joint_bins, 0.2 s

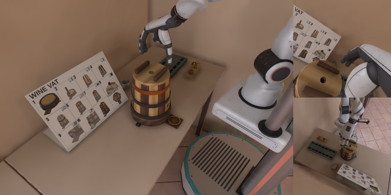R joints -48 -11 118 -48 57 44, 445 313 1088, 0 1 -100, 100 9 1, 120, tips 21 -4 177, 34 137 178, 9 137 178, -14 57 94, -30 55 84. Torso joints 483. Camera -69 865 1533, 53 -51 -68, -69 -72 0

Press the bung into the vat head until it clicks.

136 124 134 120 137 142 214 128 129 128 128 126 128 128 126 128 127 128 128 128 128 129 128
